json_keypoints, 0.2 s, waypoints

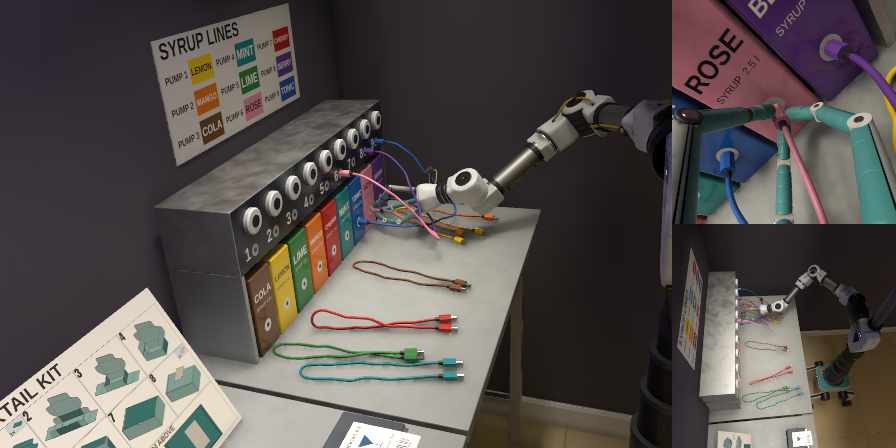R 788 -368 937, 94 -6 -34, -35 -23 -91, 10, tips 0 -17 197, 7 4 198, -9 5 198. Base. Camera 143 1255 1681, 40 -82 -41, -91 -39 -10
{"arm": {"points": [675.2, -360.4, 978.1, 793.0, -364.3, 950.9, 782.4, -371.4, 923.2], "thumb": [0.0, -16.8, 197.2], "index": [6.9, 3.9, 197.8], "middle": [-8.7, 5.2, 197.7]}, "base": [0.0, 0.0, 0.000]}

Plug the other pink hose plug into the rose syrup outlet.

{"arm": {"points": [681.2, -360.2, 978.6, 803.5, -361.0, 963.1, 783.6, -374.3, 911.3], "thumb": [0.0, 13.2, 185.2], "index": [-32.0, -19.1, 173.8], "middle": [30.2, -17.8, 174.7]}}
